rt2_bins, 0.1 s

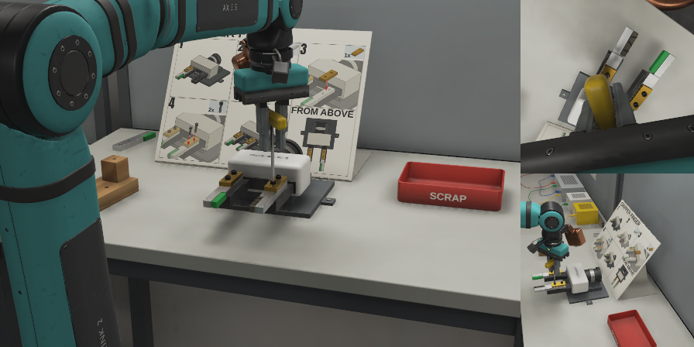R 534 -91 148, 0 -1 -100, -60 80 0, 17. Base. Camera -666 -395 536, 91 25 -34, 26 -97 -2

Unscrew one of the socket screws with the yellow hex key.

0 128 128 128 127 128 170 255 128 128 128
